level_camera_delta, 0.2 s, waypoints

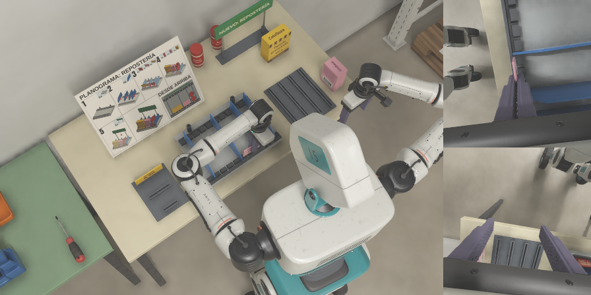R 408 1661 830, 0 100 0, -79 0 -61, 85. L 64 1755 748, -7 100 -5, -58 0 81, 3. Base. Camera 1852, -3 92 39, 100 3 0

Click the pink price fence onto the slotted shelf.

R500500500 L499511499505500493497 B500500500
